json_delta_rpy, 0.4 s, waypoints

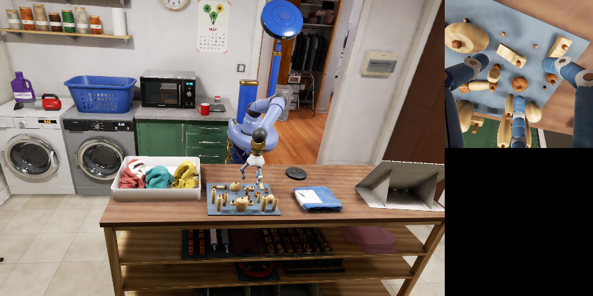R 616 -130 89, 0 0 -100, 25 97 0, 71, tips 0 -50 147, 35 20 147, -35 20 147. Base. Camera 1792 -532 860, -88 17 -44, 15 99 7

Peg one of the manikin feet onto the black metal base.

{"arm": {"position": {"x": 0.8, "y": 0.5, "z": -11.0}, "rotation": {"roll": 0.0, "pitch": -0.4, "yaw": 0.0}, "grip": 0.24, "thumb": {"thumb_x": 0.0, "thumb_y": 18.5, "thumb_z": -0.5}, "index": {"index_x": -17.5, "index_y": -10.1, "index_z": -0.5}, "middle": {"middle_x": 17.6, "middle_y": -10.4, "middle_z": -0.5}}, "base": {"forward": 0.0, "left": -0.1, "turn_left": 0.0}}
